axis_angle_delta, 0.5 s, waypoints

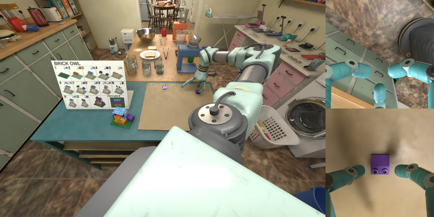R 233 -719 912, 0 0 -100, -9 100 0, 102, tips 0 -33 146, 29 17 147, -95 55 129. L 360 424 1094, -1 0 -100, 21 -98 0, 27, tips 0 22 133, 18 -11 133, -18 -10 133. Base. Head -54 50. Camera 68 -63 1431, 38 -52 -77, -81 -59 0

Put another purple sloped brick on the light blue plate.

right position: 0.0 0.0 -2.3; rotation: -0.53 -0.53 -0.67 0.1; thumb: 0.0 0.0 0.0; index: 0.0 0.0 0.0; middle: -0.2 0.1 -0.2
left position: 0.0 0.0 0.0; gripper: 2.7; thumb: 0.0 0.0 0.0; index: 0.0 0.1 0.0; middle: 0.0 0.0 0.0
base: 0.0 0.0 0.0
